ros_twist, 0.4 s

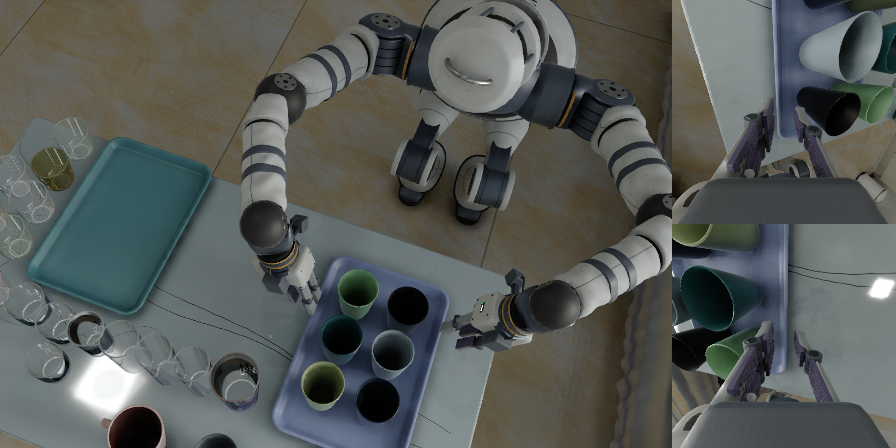R 645 -184 95, 0 26 -97, 0 -97 -26, 26. L 611 87 96, 1 -41 -91, 0 -91 41, 26. Camera 1035 -33 1157, -45 -12 -88, -34 94 5

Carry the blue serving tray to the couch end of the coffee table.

right_twist: {linear: {x: -0.018, y: -0.054, z: 0.097}, angular: {x: -0.01, y: 0.01, z: 0.00}}
right_gripper: {position: 0.104}
left_twist: {linear: {x: -0.019, y: 0.056, z: 0.103}, angular: {x: -0.01, y: 0.01, z: 0.02}}
left_gripper: {position: 0.093}
